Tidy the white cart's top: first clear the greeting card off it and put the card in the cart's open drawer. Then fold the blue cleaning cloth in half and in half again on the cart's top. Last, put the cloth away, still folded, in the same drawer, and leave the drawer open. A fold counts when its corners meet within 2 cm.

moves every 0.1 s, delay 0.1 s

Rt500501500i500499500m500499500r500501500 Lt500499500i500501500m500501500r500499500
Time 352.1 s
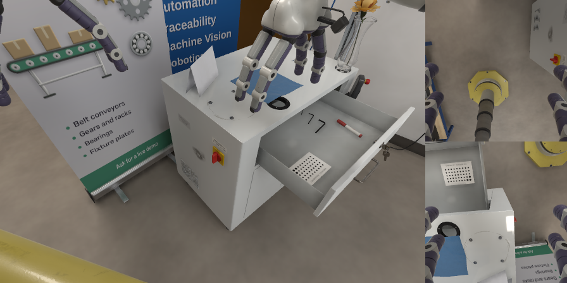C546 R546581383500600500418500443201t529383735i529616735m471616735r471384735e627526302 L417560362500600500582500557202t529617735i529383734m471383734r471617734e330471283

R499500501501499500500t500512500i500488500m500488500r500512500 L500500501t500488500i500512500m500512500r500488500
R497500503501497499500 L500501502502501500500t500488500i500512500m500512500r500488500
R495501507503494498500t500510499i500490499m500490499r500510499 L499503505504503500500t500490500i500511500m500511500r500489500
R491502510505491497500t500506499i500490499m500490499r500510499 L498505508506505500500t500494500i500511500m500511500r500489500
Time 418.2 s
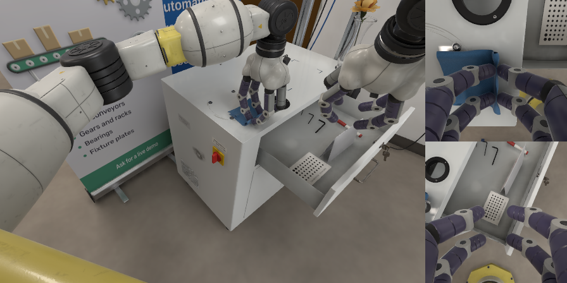C546 R594595370519591538589500455039t529468735i529532735m471532734r471467735e673547274 L542631412500600500562500421001t529514734i529487733m471487733r471514733e434564367

Lt500518501i500479502m500479502r500520502
Lt500507501i500490501m500490501r500510502
Lm500498500
Lr500500501
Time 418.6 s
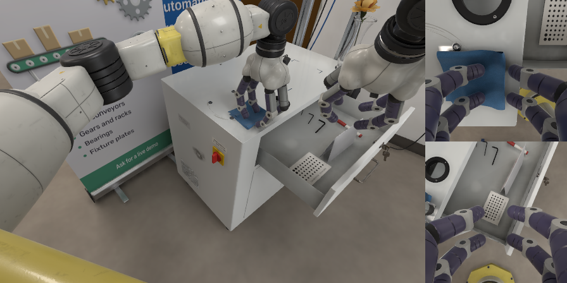C546 R594595370519591538589500455039t529468735i529533735m471533735r471467735e673547274 L542631412500600500562500421040t529533735i529467734m471467734r471534735e434564367

Lr500499500
hold
L500498500e502503500
L500494500
L499489500
R499500501 L498481501
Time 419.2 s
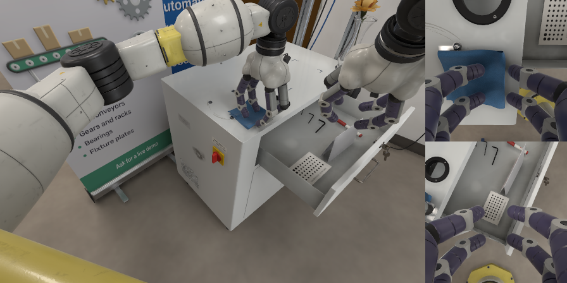C546 R594595370519591538589500455039t529468735i529533735m471533735r471467735e673546274 L542629411500600500562500421040t529533735i529467734m471467734r471533735e434564367

R497501502499501500500 L493478502501501498500
R493502505498502501500 L485476503502503495500
R488503510498503502500 L474478505503505492500
R483505513497504502500 L464481507504506489500
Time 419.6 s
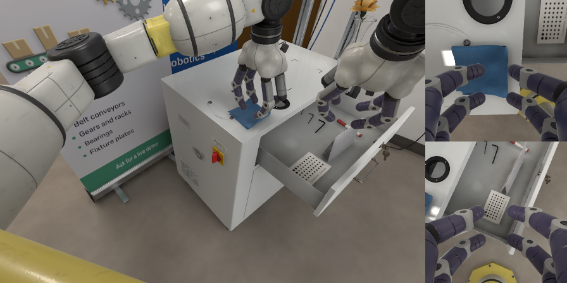C546 R592595372518592536589501454039t529468735i529533735m471533735r471467735e672546276 L538619413505600503559499420040t529533735i529467734m471467734r471533735e429560368

R481506515496504502500 L457485509505507486500
R479506517497505502500 L453487510504508485500
R478506518497505503500 L450486510504508484500
R477507518497505503500 L450487510504508484500
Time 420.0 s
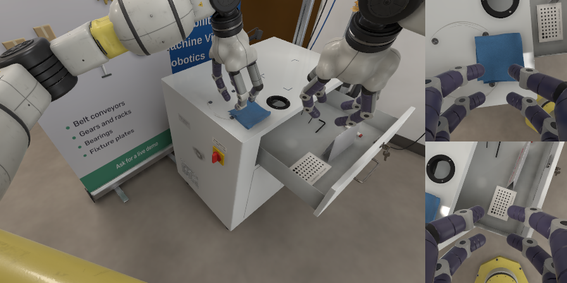C546 R584598378517594529585501447039t529468735i529533735m471533735r471467735e663547284 L521612417525596510550497413040t529533735i529467734m471467734r471533735e399564369

R475507520496505504500e474499520 L451490510505508484500
R473509523495506504500 L452492510505508485500
R469510526495508504500 L453493510505508485500
R464513529495508505500 L454496510504508485500
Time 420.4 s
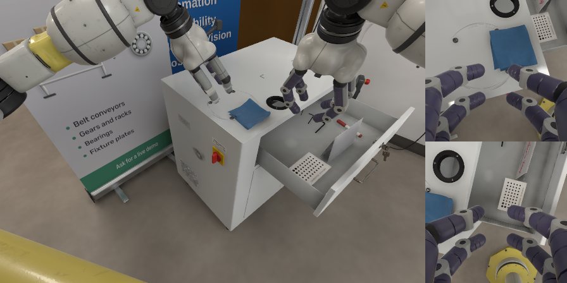C546 R573602387513597520580501440039t529468735i529533735m471533735r471467735e651547294 L502607421546587515538495408040t529533735i529467734m471467734r471533735e366572362

R462514532495509505500 L453498511505508485500
R461515532494509506500 L454499511505508485500
R463517530495508505500 L456499510505507485500
R466519528497508505500 L458500510505507486500
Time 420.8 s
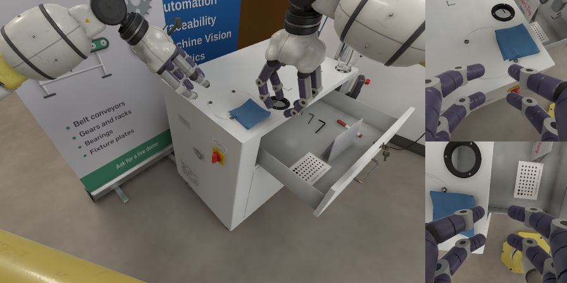C546 R556608400506600506570500429039t529468735i529533735m471533735r471467735e629550306 L483605426566574514525496403040t529533735i529467734m471467734r471533735e342581349

R471520524498507504500 L461501509505506487500
R477519520499505503500 L466502508504505489500
R483516515500504502500 L475502506503504492500
R490511509501502501500 L484502504502503494500
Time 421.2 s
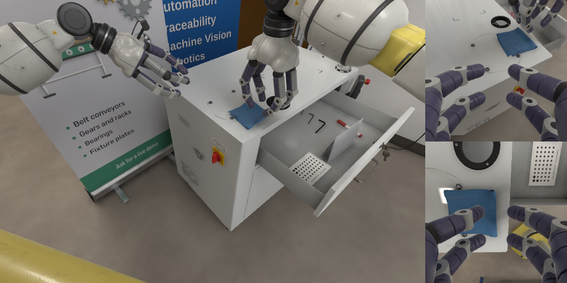C546 R544617410501600499563499422039t529468735i529533735m471533734r471467735e609553313 L468605429578561512516499401040t529533735i529467734m471467734r471533735e327587336

R496506504502501500500 L492501502
R499502502 L497501501
hold
hold
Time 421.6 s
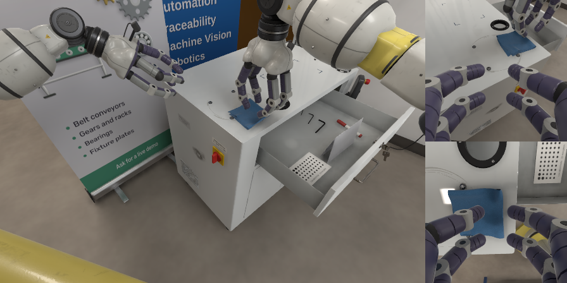C546 R542619411500600499562499421039t529468735i529533735m471533734r471467735e605555314 L465605430581557511514500401040t529533735i529467734m471467734r471533735e324589333

R501501500t500502500i500498500m500499500r500502500
R501505500t500503499i500496499m500497499r500504499
R501510499t500507498i500490497m500491497r500510497
R501517498t500503499i500497499m500497499r500503499
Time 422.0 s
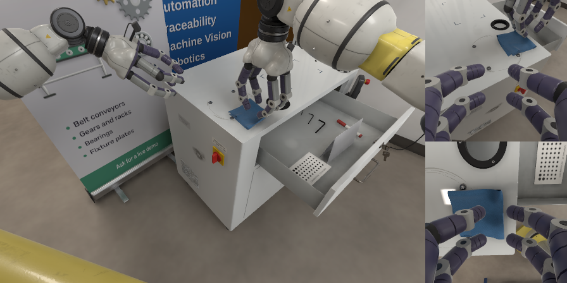C546 R542620411500600500562500421034t529470734i529530734m471531734r471470734e606555314 L465605430581558512514500401040t529533735i529467734m471467734r471533735e324589334

R502522498t500505499i500493498m500494499r500507498
R502522499t500498501i500504502m500502502r500497502
R501517499t500497501
R499510499
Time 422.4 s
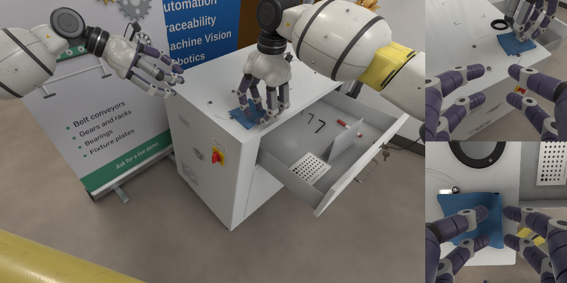C546 R543629411501600500562500421027t529473734i529526734m471527734r471474734e608560314 L465605430581558512514500401040t529533735i529467734m471467734r471533735e324589333

R499506500
Rm500501500r500499500
hold
hold
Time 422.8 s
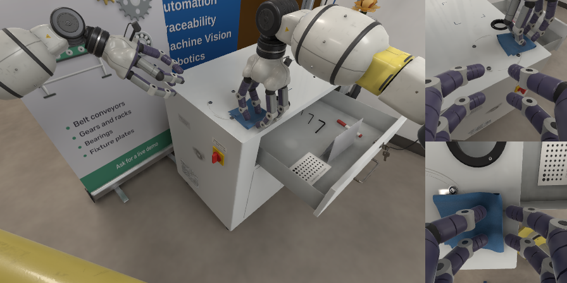C546 R543631411500600500562500421032t529471734i529529735m471529734r471471735e608561314 L465605430581558512514500401040t529533735i529467734m471467734r471533735e324589333

Rt500504500i500494500m500495500r500505500
R499501501
Rt500504500i500494500r500505500
R499500501t500504500i500494500m500495500r500505500
Rt500504500i500494500m500495500r500505500
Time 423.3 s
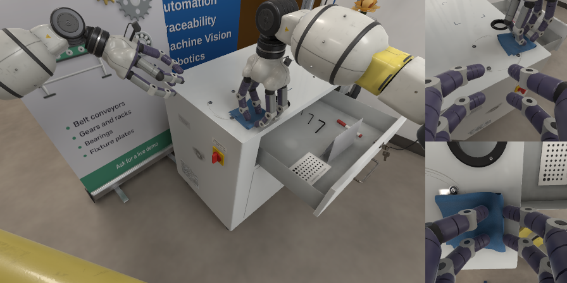C546 R543631411500600500562500421023t529475734i529524735m471525734r471476735e608561314 L465605430581558512514500401040t529533735i529467734m471467734r471533735e324589334

Rt500504500i500494499m500495500r500505500
R499500501t500504500i500494499m500495500r500505500
Rt500504500i500495500m500495500r500505500
Rt500504500i500495500m500495500r500505500
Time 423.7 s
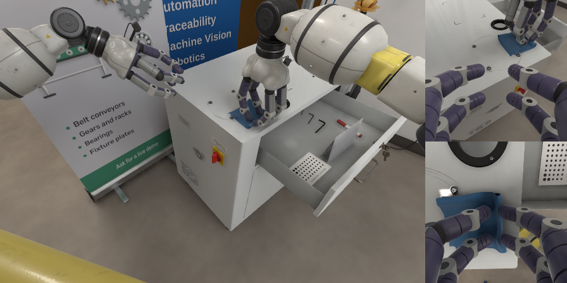C546 R542631411500600500562500421011t529480734i529517734m471519735r471481735e607561314 L465605430581558512514500401040t529533735i529467734m471467734r471533735e324589334

Rt500504500i500496500m500495500r500505500
Rt500504500i500495500m500495500r500506500
R500501501t500504500i500495500m500495500r500506500
Rt500505500i500495500m500494500r500506500
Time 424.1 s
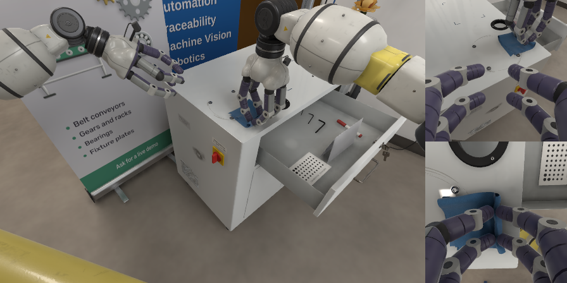C546 R542631411500600500562500421001t529485734i529512735m471514735r471487735e607561314 L465605430581558512514500401040t529533735i529467734m471467734r471533735e324589334

Rt500505500i500494500m500493499r500507499
Rt500502499i500497499m500496498r500504498
Rt500509496i500486494m500485494r500515494
R500502500t500517492i500476488m500475488r500525488
Rt500522490i500469484m500468484r500533484
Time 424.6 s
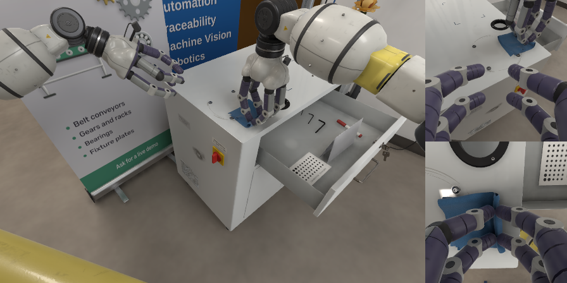C546 R542631412500600500562500421000t529487735i529510736m471513736r471489736e607561314 L465605430581558512514500401040t529533735i529467734m471467734r471533735e324589334

Rr500532484
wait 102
R501501499
R502501497
R504501495
R505501494
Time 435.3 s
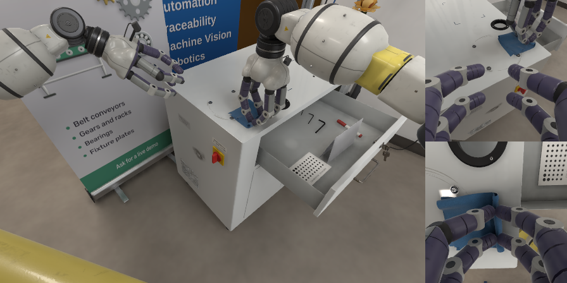C546 R543631411501600500562500421000t529487735i529510736m471513736r471489736e608561314 L465605430581558512514500401040t529533735i529467734m471467734r471533735e324589334

R505501495
R504500497
hold
hold
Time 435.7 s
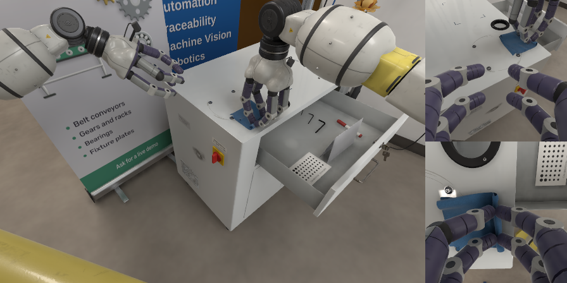C546 R545631409500600501562500421000t529487735i529510736m471513736r471489736e612562313 L465605430581558512514500401040t529533735i529467734m471467734r471533735e324589334

R499501500
hold
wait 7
R500500500t500517492i500474487m500472487r500527487
R500498500t500502496i500494494m500492493r500507494
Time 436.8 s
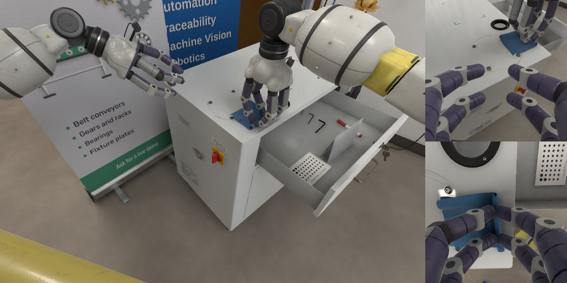C546 R544631409500600500562500421000t529487735i529510736m471513736r471489736e611562313 L465605430581558512514500401040t529533735i529467734m471467734r471533735e324589334

R500497500t500484499i500517498m500514498r500484498
R500496500t500478500i500525499m500522499r500476499
R500494500t500479501i500526502m500524501r500474501
R500491500t500492501i500513501m500512501r500487501
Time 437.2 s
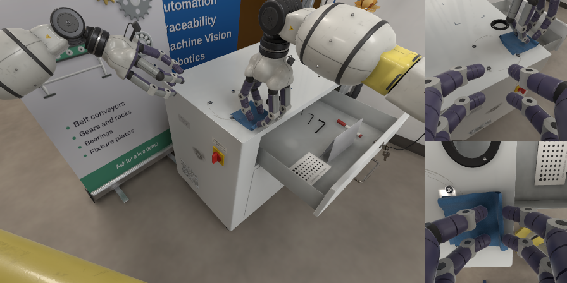C546 R544629409500600500562500421034t529469734i529528734m471529734r471472734e611561313 L465605430581558512514500401040t529533735i529467734m471467734r471533735e324589333

R500487500500498500500i500503500m500503500
R500484501500496500500t500501500
R501486502500492500500r500501500
R501491504500488501500
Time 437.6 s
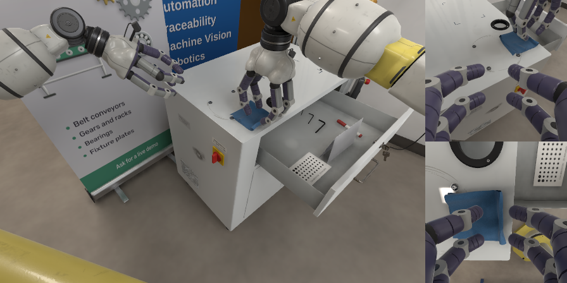C546 R544624409500600500565500424045t529465735i529536734m471536735r471464734e611558313 L465605430581558512514500401040t529533735i529467734m471467734r471533735e324589334

R500497505500484501500
R500500506500482500500
R500501505500482500500
R500500505500482500500
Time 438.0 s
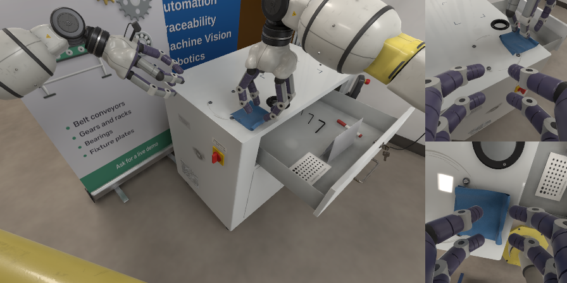C546 R545622411499600500582500443045t529465734i529535734m471536735r471465734e609556314 L465605430581558512514500401040t529533735i529467734m471467734r471533735e324589334

R500500505501482500500
R500500506501482500500
R501500506501482500500
R501500506501482501500
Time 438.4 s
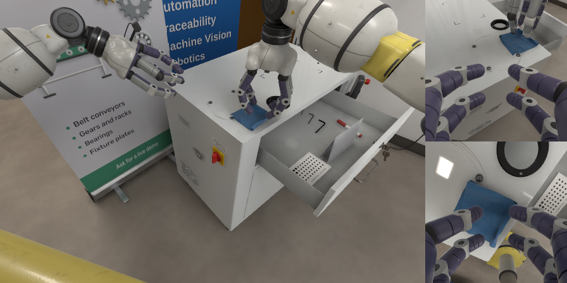C546 R545622414499600499595501468045t529465734i529535734m471536735r471465734e606556314 L465605430581558511514500401040t529533735i529467734m471467734r471533735e324589334

R500500505501483501500
R500500505500482500500
R500500506500482500500
R500499506501482500500
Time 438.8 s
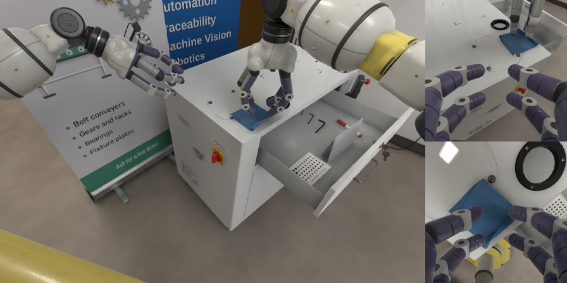C546 R545622416498600498600502495045t529465734i529535734m471536735r471465734e604555315 L465605430581558512514500401040t529533735i529467734m471467734r471533735e324589334

R501499506501483500500
R501500506501483500500
R500500506501482500500
R500500505501482500500
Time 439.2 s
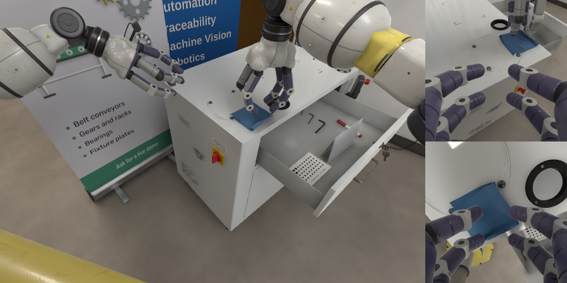C546 R545622418497600498597503523045t529465734i529535734m471536735r471465734e600555315 L465605430581558512514500401040t529533735i529467734m471467734r471533735e324589334

R500500505501483500500
R500500506501483500500
R500500506501483500500
R500500505500484500500
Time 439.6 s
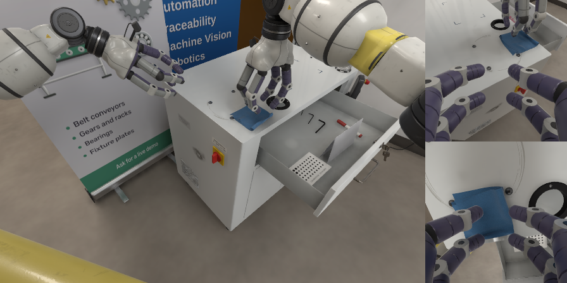C546 R545622421497600498587504548045t529465734i529535734m471536735r471465734e596554316 L465605430581558512514500401040t529533735i529467734m471467734r471533735e324589333

R500500503500488500500
R500501503501493500500
hold
R500500500
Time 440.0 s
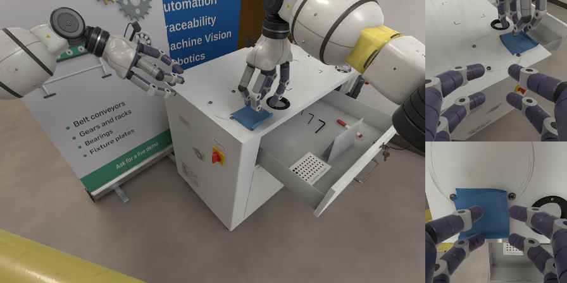C546 R545622422497600498578504562045t529465734i529535734m471536735r471465734e593553316 L465605430581558511514500401040t529533735i529467734m471467734r471533735e324589334

hold
hold
R501504501
R502509502
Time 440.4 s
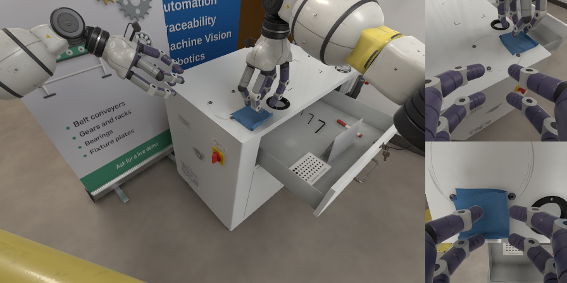C546 R545622422497600498579504562045t529465734i529535734m471536735r471465734e594553316 L465605430581558512514500401040t529533735i529467734m471467734r471533735e324589334

R502516503
R502518504
R502516503
R501512501
